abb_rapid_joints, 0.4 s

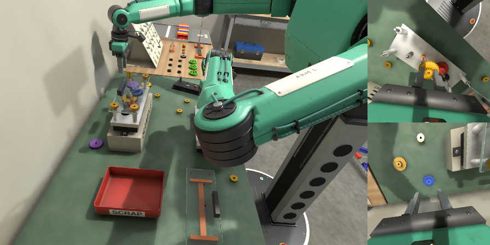R joints 80 24 -89 55 84 -81 31, 767 -224 135, 1 0 -100, 0 100 0, 46. L joints 67 20 -95 117 64 -89 125, 394 2 90, 0 0 -100, -47 88 0, 22. Torso joints 709. Base. Camera 519 657 552, -5 -79 -62, -99 -2 10
T_ROB_R: MoveAbsJ [79.7,24.1,-89.4,54.8,84.1,-81.0,30.9], vmax, fine, tool0;
T_ROB_R: g_MoveTo 45.9;
T_ROB_L: MoveAbsJ [66.7,20.4,-94.7,116.8,64.4,-89.0,125.5], vmax, fine, tool0;
T_ROB_L: g_MoveTo 22.2;
Set_torso [709.3];
Set_base [0.0,0.0,0.0];

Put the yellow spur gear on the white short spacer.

T_ROB_L: MoveAbsJ [65.7,20.3,-95.3,115.8,63.2,-88.1,124.9], vmax, fine, tool0;
T_ROB_L: g_MoveTo 0.3;
